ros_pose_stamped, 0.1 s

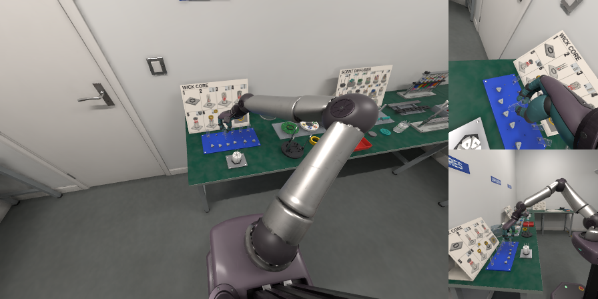R 603 47 939, -1 -2 -100, 76 65 -2, 10, tips 16 33 124, 24 57 126, 6 59 125, -10 41 60, -21 40 55. Base. Head -9 52. Camera 17 142 1517, 61 -9 -79, -15 -99 0
pose: {position: {x: 0.6033, y: 0.0468, z: 0.9387}, orientation: {x: -0.419, y: -0.908, z: 0.013, w: 0.001}}
gripper: {position: 0.0100}
thumb: {thumb_x: 0.0161, thumb_y: 0.0332, thumb_z: 0.1244}
index: {index_x: 0.0236, index_y: 0.0571, index_z: 0.1258}
middle: {middle_x: 0.0061, middle_y: 0.0592, middle_z: 0.1251}
ring: {ring_x: -0.0098, ring_y: 0.0408, ring_z: 0.0604}
little: {little_x: -0.0214, little_y: 0.0402, little_z: 0.0548}
base: {forward: 0.0000, left: 0.0000, turn_left: 0.000}
head: {pan: -0.150, tilt: 0.901}

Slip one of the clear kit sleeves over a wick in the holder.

pose: {position: {x: 0.5764, y: 0.0367, z: 0.9390}, orientation: {x: -0.314, y: -0.949, z: 0.014, w: 0.004}}
gripper: {position: 0.0000}
thumb: {thumb_x: 0.0170, thumb_y: 0.0373, thumb_z: 0.1233}
index: {index_x: 0.0228, index_y: 0.0541, index_z: 0.1248}
middle: {middle_x: 0.0061, middle_y: 0.0573, middle_z: 0.1242}
ring: {ring_x: -0.0099, ring_y: 0.0410, ring_z: 0.0601}
little: {little_x: -0.0211, little_y: 0.0402, little_z: 0.0548}
